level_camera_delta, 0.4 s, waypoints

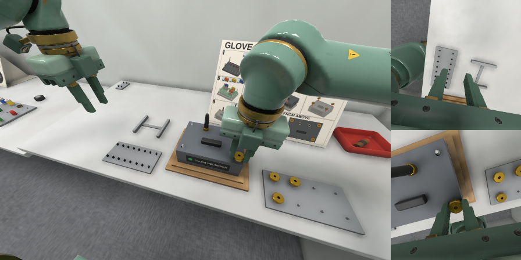R 108 269 184, 0 100 0, 94 0 -33, 23. L -261 191 293, 0 100 0, 27 0 96, 32. Base. Camera 1183, 0 70 71, 100 0 0

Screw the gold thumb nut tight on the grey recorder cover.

R500499500500574500496 L500500500 B500500500
